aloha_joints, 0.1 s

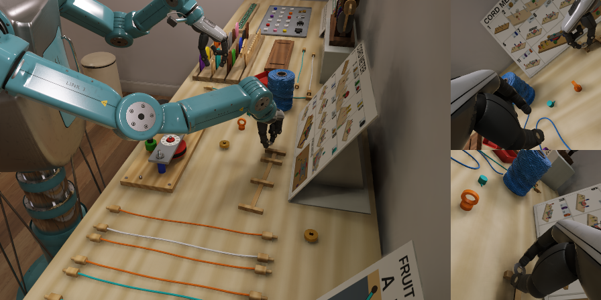R joints 58 4 -36 46 44 -55 -23, 647 -78 38, 0 0 -100, 76 65 0, 6, tips 15 33 124, 16 63 125, 7 44 63. L joints 46 30 -30 109 36 -89 22, 536 180 175, 0 0 -100, -95 30 0, 17, tips 15 -25 124, 15 -69 126, 7 -44 74. Torso joints 326. Base. Camera 376 -909 643, 14 79 -59, 98 -18 -1
[0.796, 0.518, -0.529, 1.897, 0.627, -1.555, 0.378, 0.18, 0.015, -0.025, 0.124, 0.015, -0.069, 0.126, 0.007, -0.044, 0.074, 1.016, 0.077, -0.634, 0.799, 0.762, -0.964, -0.399, 0.06, 0.015, 0.033, 0.124, 0.016, 0.063, 0.125, 0.007, 0.044, 0.063, 0.326, 0.000, 0.000, 0.000]

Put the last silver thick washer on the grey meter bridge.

[0.796, 0.518, -0.530, 1.897, 0.627, -1.555, 0.378, 0.17, 0.016, -0.025, 0.124, 0.015, -0.069, 0.126, 0.007, -0.044, 0.074, 1.005, 0.092, -0.636, 0.854, 0.752, -0.993, -0.369, 0.00, 0.016, 0.044, 0.120, 0.017, 0.053, 0.122, 0.007, 0.044, 0.063, 0.326, 0.000, 0.000, 0.000]
